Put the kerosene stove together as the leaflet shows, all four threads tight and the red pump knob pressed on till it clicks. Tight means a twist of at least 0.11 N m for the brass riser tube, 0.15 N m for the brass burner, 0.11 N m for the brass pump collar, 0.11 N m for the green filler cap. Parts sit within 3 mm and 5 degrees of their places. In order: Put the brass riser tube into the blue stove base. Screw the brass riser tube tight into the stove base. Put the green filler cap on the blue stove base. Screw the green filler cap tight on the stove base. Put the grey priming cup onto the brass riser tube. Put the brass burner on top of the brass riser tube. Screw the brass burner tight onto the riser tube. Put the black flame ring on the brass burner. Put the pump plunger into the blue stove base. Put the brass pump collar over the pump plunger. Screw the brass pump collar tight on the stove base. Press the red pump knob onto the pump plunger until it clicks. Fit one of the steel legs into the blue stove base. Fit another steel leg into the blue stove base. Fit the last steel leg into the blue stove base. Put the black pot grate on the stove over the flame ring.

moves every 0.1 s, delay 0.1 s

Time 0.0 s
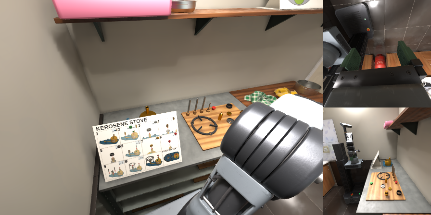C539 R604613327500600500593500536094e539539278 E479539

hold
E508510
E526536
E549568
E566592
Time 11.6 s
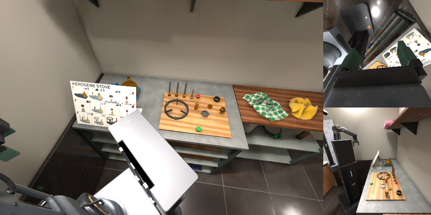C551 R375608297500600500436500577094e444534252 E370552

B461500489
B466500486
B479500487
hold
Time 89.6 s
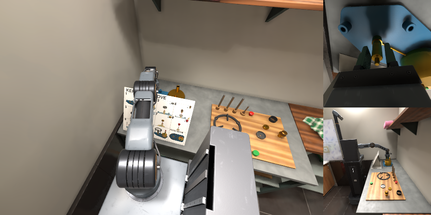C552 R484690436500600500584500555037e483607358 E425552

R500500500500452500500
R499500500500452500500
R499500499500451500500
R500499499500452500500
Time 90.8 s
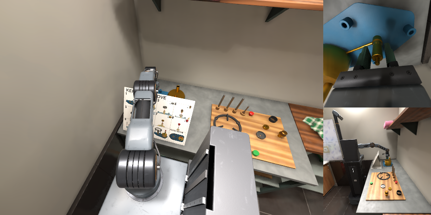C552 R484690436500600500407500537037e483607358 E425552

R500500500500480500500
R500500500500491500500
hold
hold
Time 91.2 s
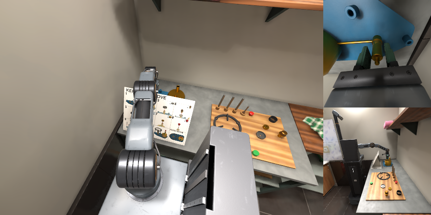C552 R484690436500600500402500519037e483607358 E425552

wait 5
R500500500500500500496
hold
hold
hold
R500500500500500500496
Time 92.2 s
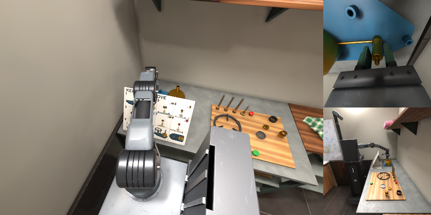C552 R484690436500600500402500519033e483607358 E425552

hold
R500500500500500500496
hold
R500500500500500500496
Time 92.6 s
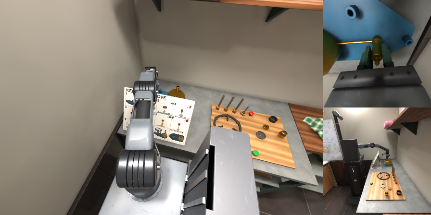C552 R484690436500600500402500519025e483607358 E425552

hold
hold
hold
hold
R501501500
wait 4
R501501500500508500500
R501501500500518500500
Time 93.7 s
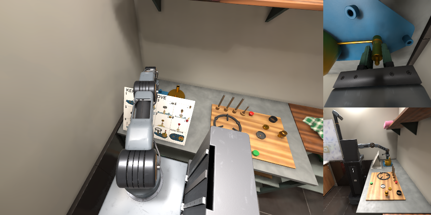C552 R484690436500600500403500524025e484608358 E425552

R501501500500528500500
R501502500500536500500
R501502499500539500500
R501502499500540500500
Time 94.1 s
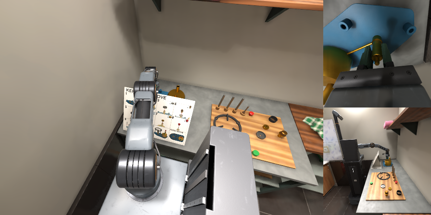C552 R484690436500600500426500567025e484607358 E425552

R501502499500540500500
R501501499500540500500
R501501499500540500500
R501501499500540500500
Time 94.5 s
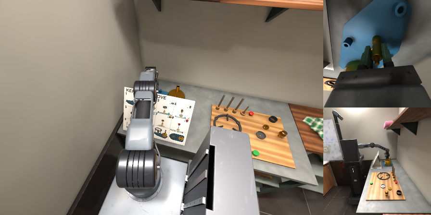C552 R484690436500600500477500597025e484607358 E425552

R501501499500540500500
R501500499500540500500
R501500500500540500500
R501500500500540500500
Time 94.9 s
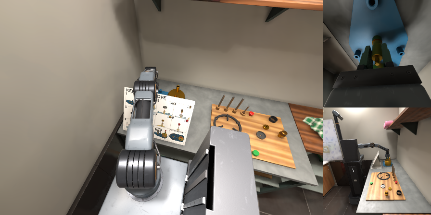C552 R484690436500600500535500594025e484607358 E425552

R501500499500540500500
R500500499500540500500
R500501499500540500500
R500500499500540500500
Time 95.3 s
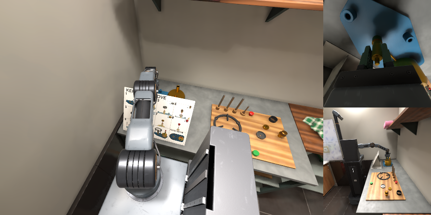C552 R484690436500600500582500557025e483607358 E425552

R501500499500539500500
R501500500500540500500
R501500500500540500500
R501500500500540500500
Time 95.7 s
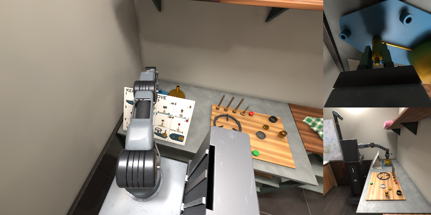C552 R484690436500600500600500501025e484607358 E425552

R501500500500540500500
R501499500500540500500
R501500500500540500500
R501500500500540500500
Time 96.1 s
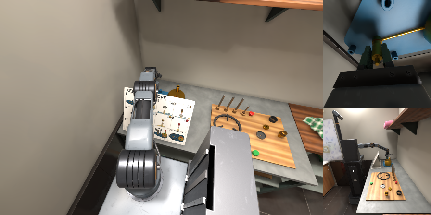C552 R484691436500600500583500445025e484607358 E425552

R501500500500540500500
R501500501500539500500
R501500501500531500500
R501501501500523500500
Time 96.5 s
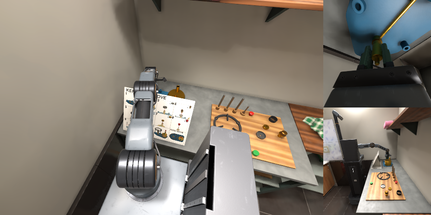C552 R484691436500600500543500410025e484608358 E425552

R501501500500513500500
hold
hold
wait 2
R501501500500507500500
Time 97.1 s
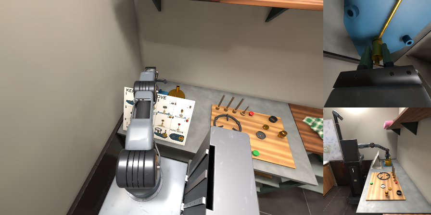C552 R484691436500600500532500405025e484607358 E425552

R501501500500515500500
R501501500500523500500
R501501500500529500500
R500500500500532500500
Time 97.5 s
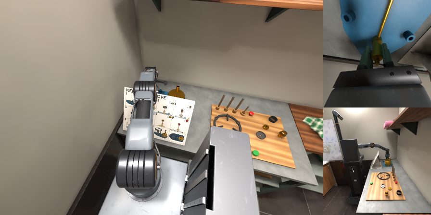C552 R484691436500600500507500400025e484607358 E425552

R500500500500533500500
R500500500500532500500
R500501500500532500500
R500500500500532500500
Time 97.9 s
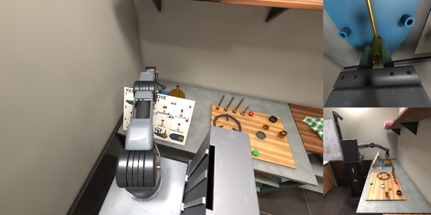C552 R484691436500600500459500409025e483608358 E425552

R500500500500532500500
R500500500500532500500
R500500500500532500500
R500500499500532500500
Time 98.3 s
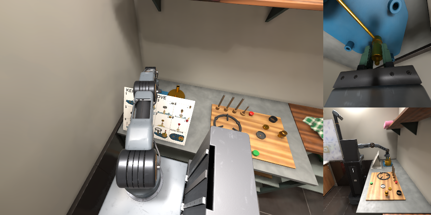C552 R484691436500600500421500439025e483608358 E425552

R501500499500531500500
R501500499500525500500
R500500499500518500500
R500500499500509500500
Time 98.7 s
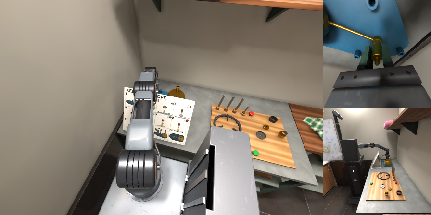C552 R484691435500600500403500476025e484607358 E425552

hold
R500500499500500500500
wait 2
R500500499500500500515
R500500499500500500511
hold
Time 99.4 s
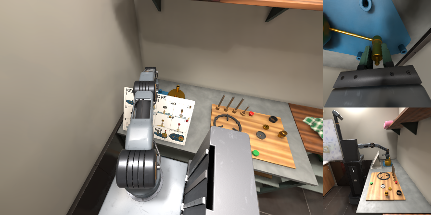C552 R484691435500600500402500482025e483607358 E425552

hold
R500500500500499500500
hold
R500500500500494500500
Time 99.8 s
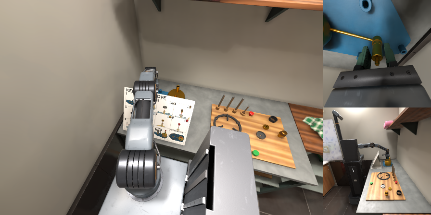C552 R484691435500600500402500482036e483607358 E425552

R501499500500484500500
R500499501500471500500
R500500501500459500500
R499500500500452500500
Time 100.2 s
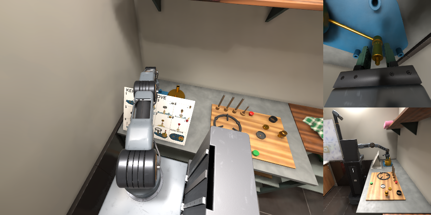C552 R484691436500600500413500451036e483608358 E425552

R500500500500450500500
R500500500500449500500
R500500500500450500500
R500500500500449500500
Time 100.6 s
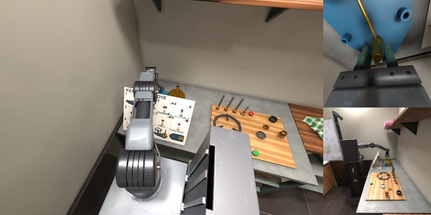C552 R484691436500600500470500405036e483608358 E425552

R500500500500449500500
R501500500500450500500
R501499500500450500500
R500499500500449500500
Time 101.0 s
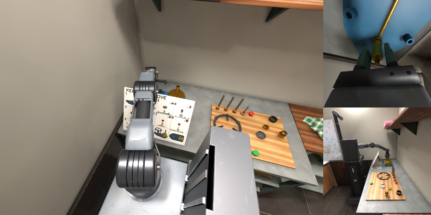C552 R484691436500600500545500411036e484607358 E425552

R499500500499449500500
R499501500499450500500
R500501500500450500500
R500500500500450500500
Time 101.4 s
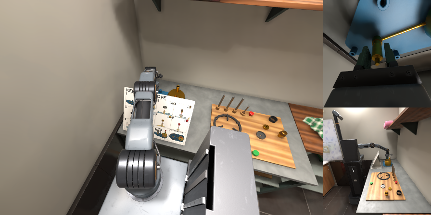C552 R484691436500600500594500467036e483608358 E425552

R500500499500450500500
R499500499500449500500
R500499500500449500500
R500499500500455500500
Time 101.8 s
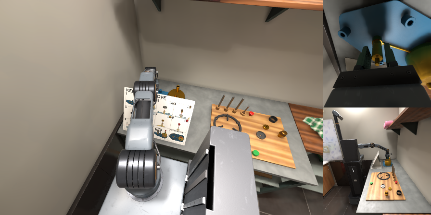C552 R484691436500600500591500542036e483607358 E425552

R500500500500465500500
R500500500500479500500
R500500500500491500500
hold
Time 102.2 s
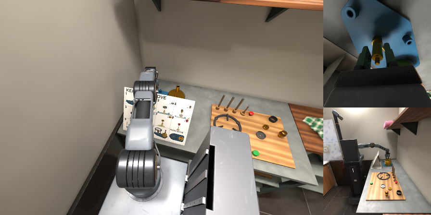C552 R484691436500600500564500577036e483607358 E425552

hold
R500500500500500500496
hold
hold
R500500500500500500496
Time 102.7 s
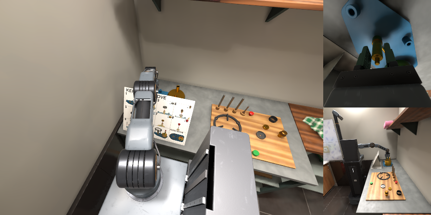C552 R484691436500600500563500578032e483607358 E425552

hold
R500500500500501500496
hold
R500500500500500500496
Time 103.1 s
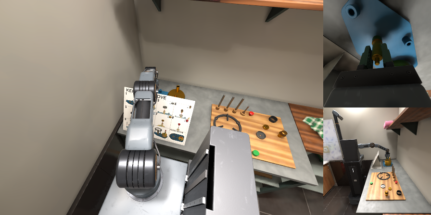C552 R484691436500600500564500577025e483607358 E425552

hold
hold
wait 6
R500500499500505500500
R500500500500512500500
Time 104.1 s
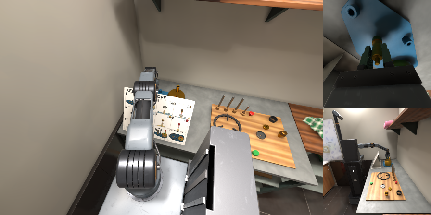C552 R484691436500600500564500577024e483607358 E425552

R500500500500519500500
R500500500500524500500
R500500500500526500500
R500500500500527500500
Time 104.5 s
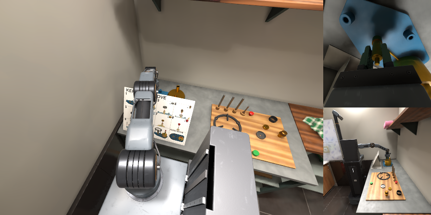C552 R484691436500600500584500554024e483608358 E425552

R500500500500527500500
R500500500500526500500
R500500500500526500500
R500500500500526500500
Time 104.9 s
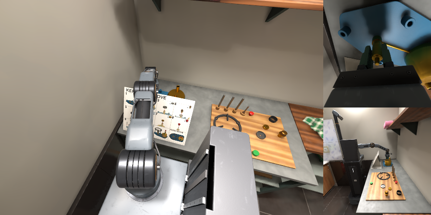C552 R484691436500600500599500516024e483608358 E425552

R500500500500527500500
R499500500500526500500
R500499500500521500500
R500499500500516500500
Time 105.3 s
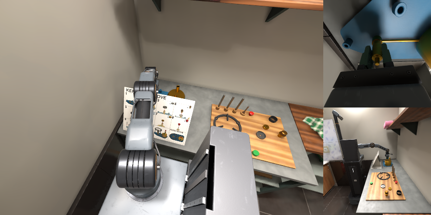C552 R484691436500600500597500478024e483608358 E425552

R500499500500509500500
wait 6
R500498500
hold
hold
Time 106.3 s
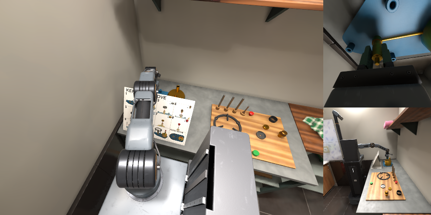C552 R484691436500600500595500467025e483607358 E425552

R500498500500503500500
R500499500500506500500
R500499500500509500500
R500499500500511500500
R500499500500512500500
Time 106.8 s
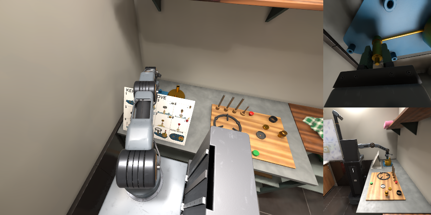C552 R484691436500600500591500459025e483608358 E425552

R500499500500511500500
R500499500500509500500
R500499500500507500500
R500499499500504500500
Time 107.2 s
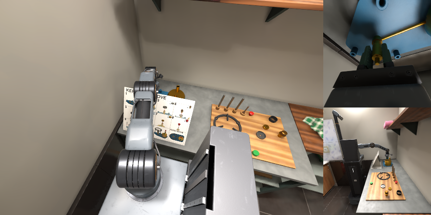C552 R484690436500600500584500446025e484608358 E425552

hold
hold
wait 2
R500499499500502500504
R500500499500504500500
